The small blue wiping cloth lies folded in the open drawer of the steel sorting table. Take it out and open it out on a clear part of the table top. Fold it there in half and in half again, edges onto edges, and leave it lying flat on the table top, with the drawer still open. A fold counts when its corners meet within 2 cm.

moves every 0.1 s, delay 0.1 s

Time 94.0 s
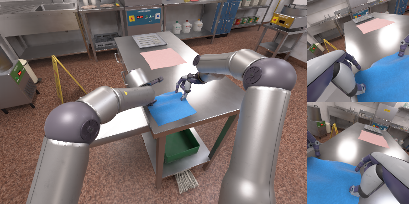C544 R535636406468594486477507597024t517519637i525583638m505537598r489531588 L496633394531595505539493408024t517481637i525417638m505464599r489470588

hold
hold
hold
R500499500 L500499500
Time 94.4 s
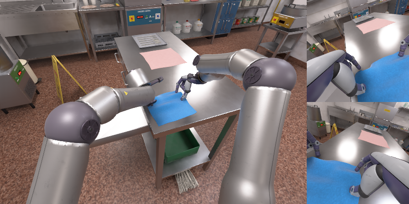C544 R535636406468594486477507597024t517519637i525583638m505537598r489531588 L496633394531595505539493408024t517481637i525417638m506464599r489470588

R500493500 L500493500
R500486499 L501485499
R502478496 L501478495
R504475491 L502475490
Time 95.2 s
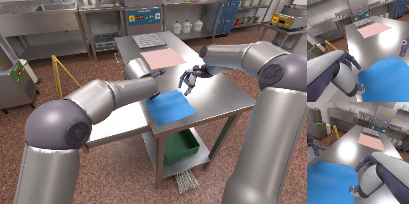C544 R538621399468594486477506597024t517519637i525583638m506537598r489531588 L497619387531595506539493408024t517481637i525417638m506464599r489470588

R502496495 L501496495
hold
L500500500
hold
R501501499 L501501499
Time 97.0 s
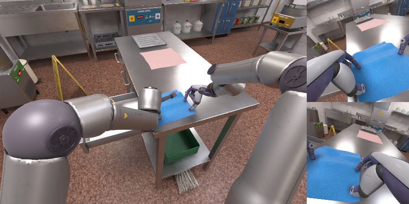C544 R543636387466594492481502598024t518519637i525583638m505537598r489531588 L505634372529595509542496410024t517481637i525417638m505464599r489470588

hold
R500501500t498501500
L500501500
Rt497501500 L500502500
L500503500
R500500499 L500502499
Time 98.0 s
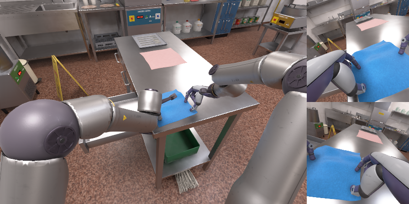C544 R545635384466594492481501598021t516522637i525583638m506537598r489531588 L506635368530595510543496410023t517480636i525417638m506464599r489470588

R505501487t498497500 L505502485500500500500t499501501
R504501488 L504502487
R503501491500499499500t499497500 L503502489t498502501
R502501494t499497500 L502502493
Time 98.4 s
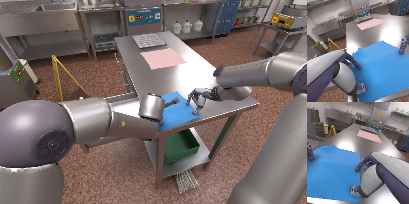C544 R546635380467594492481501598023t516520637i525583638m506537598r489531588 L507635363530595510543496410022t518480637i525417638m506464599r489470588

hold
Lt497502500
Rt499498500
Lt497503500
R499501501 L499502501t497503499
R498501503500501500500 L498502504500501501500
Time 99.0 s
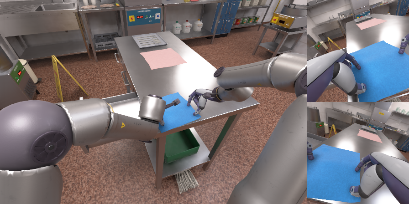C544 R547635379467594492481502598025t516518637i525583638m506537598r489531588 L507635363530595509543496410024t517481637i525417638m505464599r489470588

R496500505500502500500t499499500 L496502508500502500500
R494500507500503501500 L493502511500503500500t497500500
R494501508500504501500t500501500 L491502513500504501500t497498500i500499500
R494500509501504500500t500502500 L491502514500505500500t498497500
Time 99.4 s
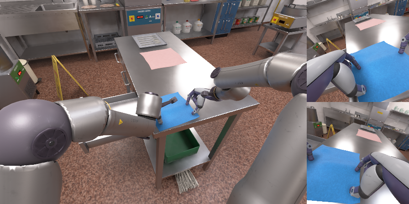C544 R545635382466594493485502599026t516517637i525583638m506537598r489531588 L505635367530595508539496408027t516484637i525418638m505464599r489470588

R494500508501503500500 L492502512500504500500
R495501506500503500500t500502500 L494502510t498496500
R497501503 L497502506501501501500t499496500
Rt500502500 L498502503
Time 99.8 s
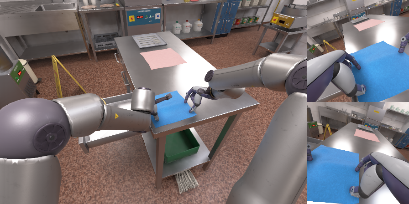C544 R543636384466594494489503599025t516518637i525583638m505537598r489531588 L502635371530595507535495406025t516482637i525417638m506464599r489470588

Lt499496500
hold
Rt501503500
R500497500 L501498500
R500489500 L501489498
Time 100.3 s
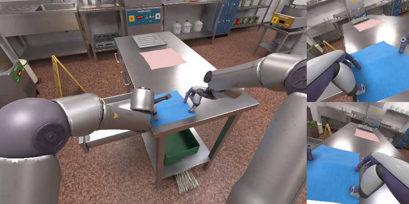C544 R543636384466594494489503599024t516519637i525583638m506537598r489531588 L502634371530595507535496406023t516481637i525417638m506464599r489470588

R504485495501498500500t500500499 L504485492501498500500t500499500
R509487487501495500500t500499500 L507487482501496500500t501501500
R511492484501494500500 L509493478500495500500t501502500
R508495485500495500500 L508496480500495500500t501502500
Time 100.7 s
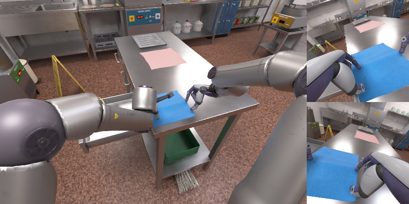C544 R545630381467594494485501599023t517520637i525583638m505537598r489531588 L504629366530595509539497408022t516479637i525417638m506464599r489470588

R505498491500497500500 L505499487
R502499496
hold
hold
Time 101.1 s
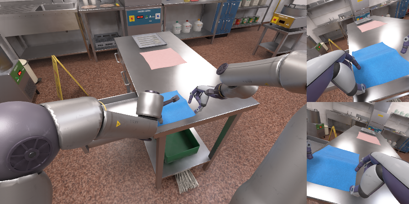C544 R547629377467594493481500598023t517519637i525583638m505537598r489531588 L506629361530595510542496409024t516481637i525417638m506464599r489470588

hold
R495506498498499500500 L498506497499499500500
R490512497497499500500 L496512494
R492515498 L496514495
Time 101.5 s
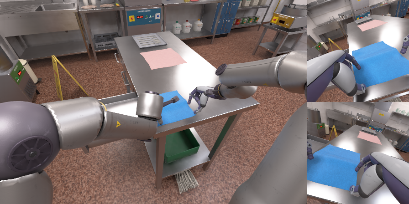C544 R545632377467594491480503598023t517519637i525583638m505537598r489531588 L505631360530595509543496410024t516481637i525417638m505464599r489470588

R497514499499500500500 L498512498
R500509500 L499508500
L500503500
hold
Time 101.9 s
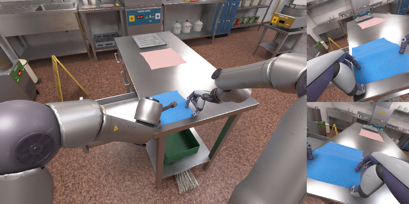C544 R544636376467594490480504598023t517520637i525583638m505537598r489531588 L504635359530595509543496410024t516481637i525417638m505464599r489470588

hold
hold
R500501500 L500502500
R500502500t499499500
R499503500 L500503500
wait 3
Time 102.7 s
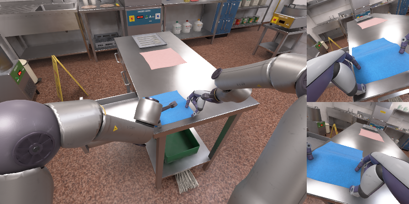C544 R544636376467594489480504598024t517519637i525583638m506537598r489531588 L504635359530595509543495410024t516481637i525417638m506464599r489470588

hold
R499502499500500500500
R499503499499500500500 L500503500499500500500
R499503500498500500500
R499502500
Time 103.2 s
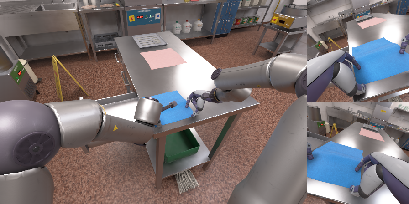C544 R544636376467594488480506598023t517520637i525583638m506537598r489531588 L504635359530595509543495410024t516481637i525417638m506464599r489470588

hold
hold
L500504500
R500503500t499498500
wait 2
Ri500501500
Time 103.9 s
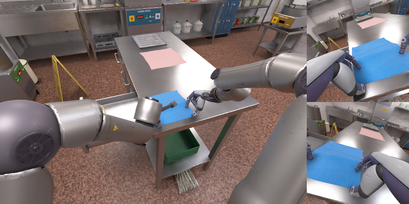C544 R544636376467593487481506598023t517519637i525583638m506537598r489531588 L504635360530595509543495410024t517481637i525417638m505464599r489470588

hold
Rt498499500
hold
Lt500499500
Rt499504500i499496500 Lt500494500i500505500
L500503500
Rt500505500i500496500
R499502500i500496500 L501503499499500500500t500495500i500506500
Rt500505500i500496500
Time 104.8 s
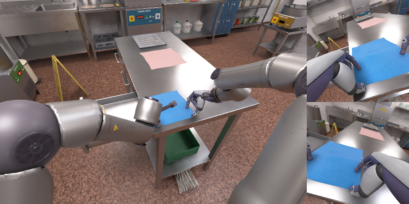C544 R545636376467593487481506598021t517520637i525579638m506537598r489531588 L504635360530595509543495410018t517477637i525421638m505464599r489470588

Rt499505500i499496500 L500504500t499495500i499506500
R499503499500500499500t499505500i499496500 L500504500498500500500t499495500i499506500
Rt499506500i499496500 Lt499495500i499507500
Ri499496500 Lt500495500i499507500
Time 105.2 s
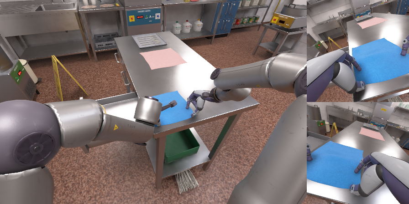C544 R544636376468594487481507598016t517523637i525574638m506537598r489531588 L504635360530595508543494410010t516471637i525425639m506464599r489470588

R500502500t499507499i499495500 Lt500495500i499508499
Rt499508499i499495500 L500504499t500495500i499509499
Ri499495500 Lt500494499i499508499
Rt499505500i499494500 L500504500498500500500t500493499i499507499
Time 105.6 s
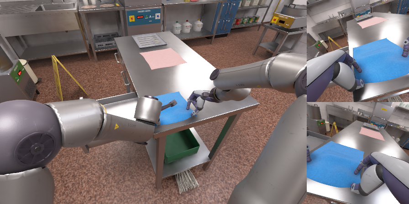C544 R545636376468594487481507598008t517528637i524570638m506537598r489531588 L504635360530595508543494410003t517467638i524432639m506464599r489470588

R499503500t499505500i499494500 Li499507499
Rt499505500i499493499 Lt499495500
R500503500499499500500t499506499i499492499 Lt499495500i499506500
R500503500t499506499i499493499 Lt499495500i499505500
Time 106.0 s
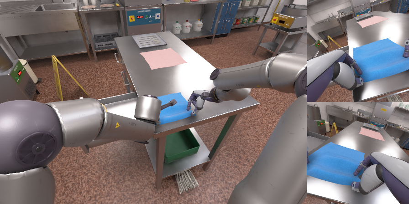C544 R544636376468594487480507598002t517531637i524564639m505537598r489531588 L504635360531595507543492410000t517463637i523439638m506464599r489470588

Rt499506500i499494500 L500504500499500500500t499493499i500505500
R500502499500500500500t499501500i499493500 Lt499492499i500506499
R500503499t499508498i499492497m500499499r500500499 L500503500t499492499i500506498
Rt500516496i499484494m500498495r500499495 Lt499492499
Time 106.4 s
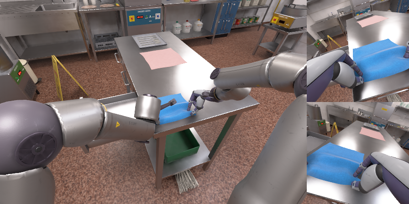C544 R544635376467594486480507598000t517532638i523560639m506537598r489531588 L504635360531595506543491410000t518461638i523445638m506463599r489470588

Rt501521494i499481492m500498495 Lt499491499
Rm500498495r500499495 Lt498491499
R499503500500500500500m500498495r500499495 Lt498491498i500501500
Rm500498495r500499495 Lt499488496i500506498m500501497r500500498
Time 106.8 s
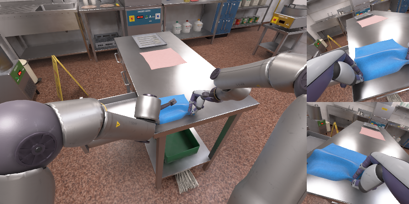C544 R544636376467594486480507598000t519537637i523554637m505534593r489530582 L504634360531595506543491410000t519458639i523445638m506463600r489470588

R500502500m500498495r500499495 Lt499482493i499513495m500502495r500502495
Rm500499495r500499495 Lt499479492i498517493m500502495
Rt499516495m500499495r500499495 Lm500502495r500501495
Rm500499495r500500495 Lm500502495r500501495
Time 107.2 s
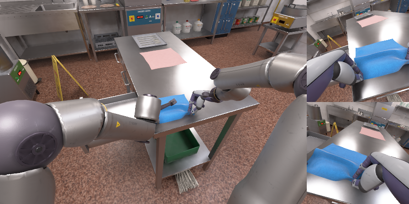C544 R544636376467593486480507598000t519537637i523554637m505532586r489528576 L504635360531595506543492410000t519455638i523446638m506464597r489471583

Ri499486494m500499495r500500495 Li499516493m500502495r500501495
Rm500500496r500500497 L499502500t500484494i499512494m500501496r500501498
Rm500500497 L499499500t499500498i501495500m500501499r500499503
Rt499517495i499485494m500501497 L499496500t498519500i502478501m500500502r500498508
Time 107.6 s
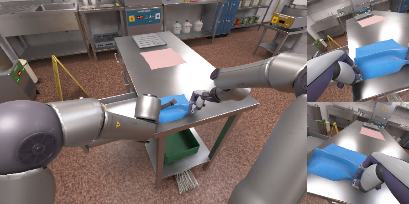C544 R544636376467593486480507598000t519537637i523554637m506531581r489528571 L504635360531595506543491410000t518455638i523445638m505464595r489472579

L500493500t498526500i502474500r500497509
Ri499485493 L501492501t498523500i502479500m500499503
Rt500519494i499484493 L501492501
L502493503
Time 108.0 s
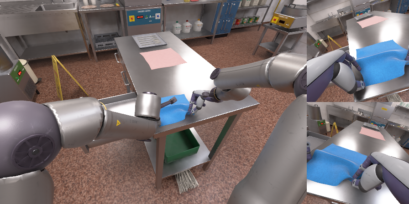C544 R544636376467593486480507598000t519537637i523553638m506532579r489528571 L504632360531595506543492410021t516479637i525419638m506464597r489469588

L504495505
L505499506501501501500
L505500507
L505501506
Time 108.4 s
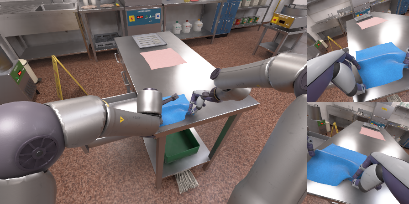C544 R544636376467593486480507598000t519537637i523553637m506532579r489528571 L506630362530595506542493410024t516481637i525417638m506464598r489469588

L505503505501500500500
L503503505
L501504503
L501505501
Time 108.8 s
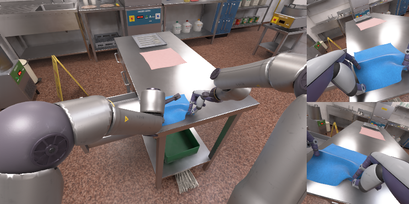C544 R545636376467593486480507598000t519537637i523553637m505532579r489528571 L508631364530595507542494410024t516481637i525417638m505464598r489469588

L501505500
L500504500
hold
hold
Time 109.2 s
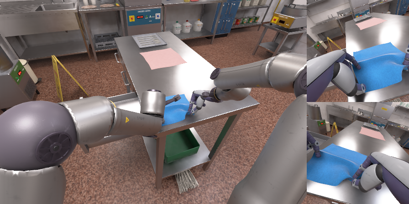C544 R545636376467593486480507598000t519537637i523553637m505532579r489528571 L508633364530595507542494410024t516481637i525417638m506464598r489469588

hold
L503499497t500503500i500497500
L505499494
L506501493
L505502493500500499500
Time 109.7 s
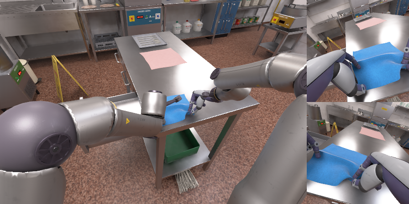C544 R545636376467593486480507598000t519537637i523553637m506532579r489528571 L509633362530595507542494410027t516483637i526415638m506464598r489469588

L504504496
L501505499
L500504500
hold
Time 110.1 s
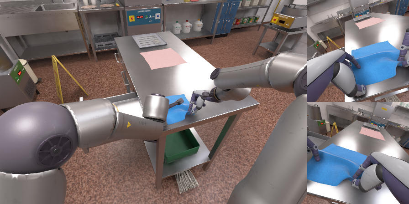C544 R545636376467593486480507598000t519537637i523553637m505532579r489528571 L510634361531595507542493410028t516484637i526414638m506464598r489469588

L500501500
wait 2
L500502500
L500503500
L500504500
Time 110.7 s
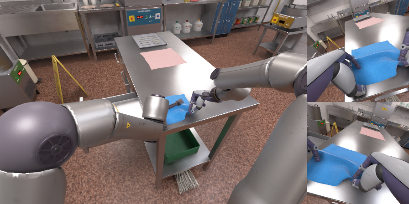C544 R545636376467593486480507598000t519537637i523553637m505532579r489528571 L510635361531595508542494410028t516484637i526415638m505464598r489469588

hold
L500505499i500499500
Li500498500
hold
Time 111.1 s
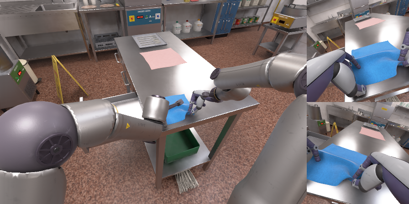C544 R545636376467593486480507598000t519537637i523553637m505532579r489528571 L510635361531595508542494410028t516484637i526415638m505464598r489469588

L500504500499500500500
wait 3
L500505499
L500505499500500501500
Li500498500
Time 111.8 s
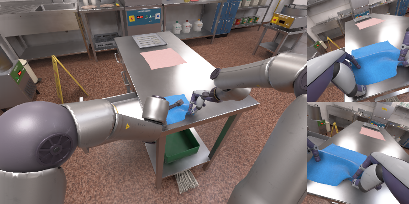C544 R545636376467593486480507598000t519537637i523553637m506532579r489528571 L510635361530595509542495410028t516484637i526415638m506464598r489469588

Li500498500
Li500498500
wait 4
L500504500i500498501
hold
hold
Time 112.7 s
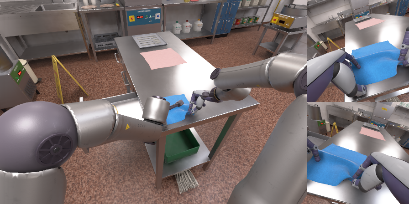C544 R545636376467593486480507598000t519537637i523553637m505532579r489528571 L510635361530595509542495410028t517484637i526414638m505464598r489469588

Lt500499500
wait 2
Lt500495500i500505500
hold
L500505500498500499500i500506500
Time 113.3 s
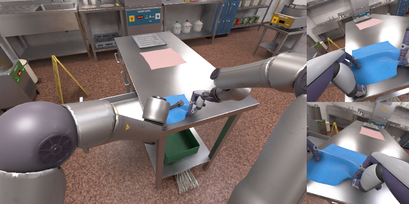C544 R545636376467593486480507598000t519537637i523553637m505532579r489528571 L510635361530595510543496410026t517482637i526415639m505464598r489469588

Lt500496500i500506500
Lt500496500i500507500
L501505498498500500500t500496500
R499502500 L501505499t499496500i499508499
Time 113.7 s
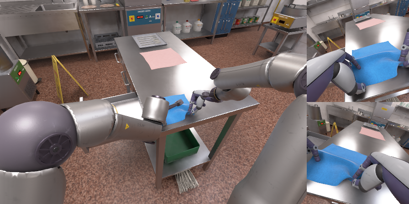C544 R545636376467593486480507598000t519537637i523553637m505532579r489528571 L510635361531595509543495410020t517477637i525418639m505464598r489469588

Lt499496500i499508499
L500505499497501500500t500496500i499508499
Lt500496500
Lt500496500i500505500
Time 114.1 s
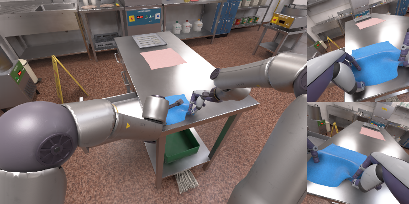C544 R544636376467593486480507598000t519537637i523553637m506532579r489528571 L510635361531595508542493410013t517473637i525424638m505464598r489469588

L500506499498500499500t500496500i500505500
Lt500495500i500505500
L501505499t500495500i500506500
L501505498498500500500t500496500i500507500
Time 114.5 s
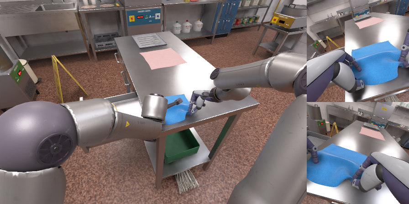C544 R544636376467593486480507598000t519537637i523553637m505532579r489528571 L510634362532595507542493410007t517468637i524426639m505464598r489469588

L501505499t499495500i499507500
L500505500498500500500t499495500i499508499
Lt499495500i499508499
L500505499498500500500t499495499i499508499
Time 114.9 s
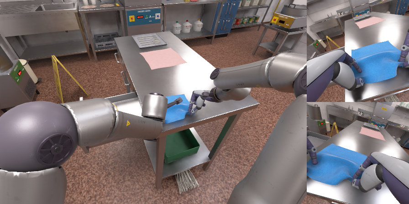C544 R544636376467593486480507598000t519537637i523553637m506532579r489528571 L510634362532595506543492410000t517463637i524433639m505464598r489469588

Lt499494500i499506500
L500505499i499506500
Lt499494500i499506500
Lt499492499i499507499
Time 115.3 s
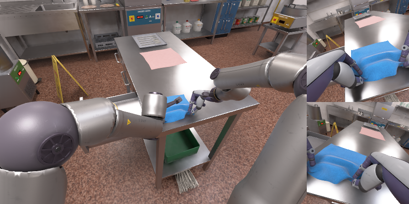C544 R544636376467593486480507598000t519537637i523553637m506532579r489528571 L510634362532594505543491410000t517461638i523441639m506463599r489469588

Lt499491499i500507498
Lt499492498i500505498
L501505500t499488496i499510496m500501498r500501498
Lt500482494i499516494m500502495r500502495
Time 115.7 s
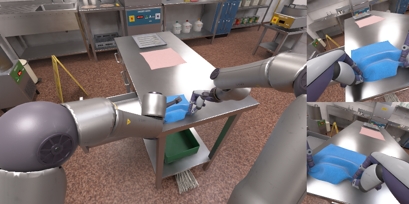C544 R544636376467593486480507598000t519537637i523553637m505532579r489528571 L510634361532594505542490410000t518460639i523442639m505463599r489469588

Lt500478492i498520491
Lm500502495r500501495
Lm500502495r500501495
Lm500502495r500501495
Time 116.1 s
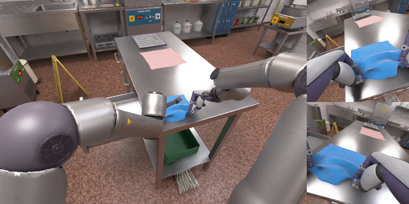C544 R544636376467593486480507598000t519537637i523553637m506532579r489528571 L510635361532594505542490410000t517459638i523444638m506464596r489471582

Lm500502495r500501495
Lm500502495r500501495
Lm500502495r500501495
Lm500502495r500500495
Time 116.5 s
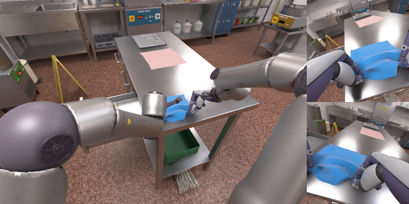C544 R544636376467593486480507598000t519537637i523553637m505532579r489528571 L510634362532594505542490410000t517459638i523444638m506464595r489472576

Lm500502495r500500496
Lm500502495r500500497
Lm500502495r500500498
Lm500502495
R501496501501499500500 L499498500501501501500m500502495
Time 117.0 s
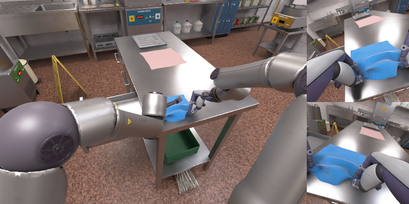C544 R544636376467593486480507598000t519537637i523553637m505532579r489528571 L510634362533594505542490410000t517459638i523445638m506465593r489472570

R502486502502498500500 L497489502502502502500m500502495
R502478505503498500500t499517495i499486494 L496478505503502502500
R502473508503498500500t498512497i499491496 L496473507504503502500t501483495i499513495m500502495
R501472510503498501500t499510497i500493497 L495472510504503502500t501487496i499510496
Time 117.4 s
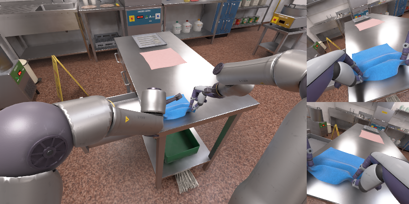C544 R545628378468594489477504597000t518537637i523553638m505532579r489528571 L509627363530595508540495408000t516459638i523444638m505465592r489472570

R500473513503498501500m500500501 L494473512504503502500
R500477513502498500500 L494477513503502501500i499510496
R499481512501498500500t499509498 L494481511502501501500m500502495r500499501
R499488508501498501500m500500501r500500501 L496488507502501501500
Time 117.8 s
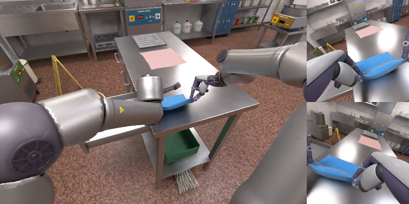C544 R545617384467594491474501597000t518538637i523554638m506532579r489528571 L506617369529595511537500407000t516458638i523443639m506465592r489472570

L499495503
L500499501
hold
hold
hold
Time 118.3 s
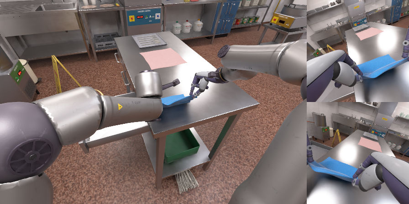C544 R545616384467594491473500596000t518538637i523555638m505532580r489528571 L506615369528595512536501407000t516458638i523443639m506466592r489472571

R500500502 L499501502
R497504510 L497504511
R494510518500499499500 L494508521499501499500
R493516523 L492514527499502499500
R493520523500499500500 L491518527
